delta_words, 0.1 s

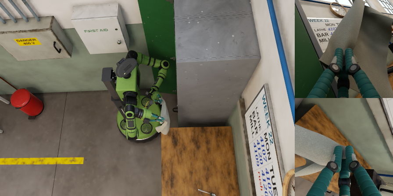R -98 1634 540, 87 48 -12, 48 -88 -8, 8. L -113 1875 766, 36 -66 -66, -81 13 -57, 5. Camera 2159, -11 91 39, 99 12 0

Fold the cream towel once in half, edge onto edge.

R right 5 down 24 near 48 cw 6 tipleft 1 close 3 L left 1 up 14 near 14 tipaway 2 cw 8 tipleft 9 close 5
